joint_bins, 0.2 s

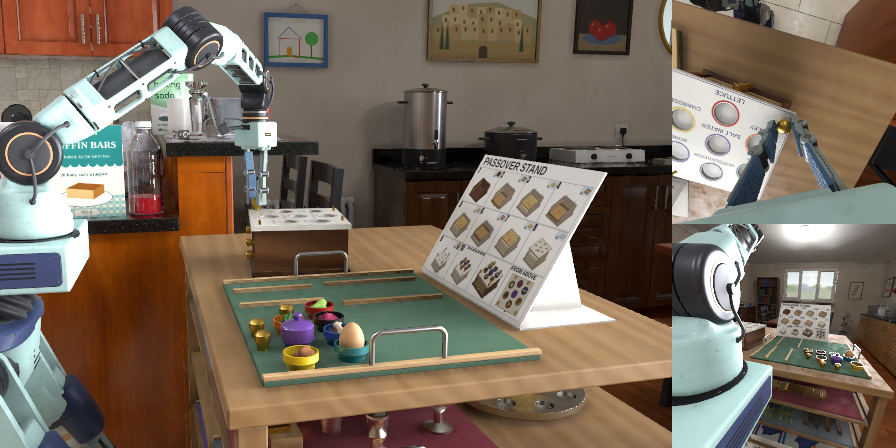R joints -12 52 56 74 -43 75 -144, 467 401 151, 0 0 -100, -52 85 0, 24. Torso joints 376. Base. Camera 277 -1269 376, 22 96 -17, 97 -23 1

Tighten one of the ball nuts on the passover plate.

128 128 127 128 129 128 131 0 128 128 128 128
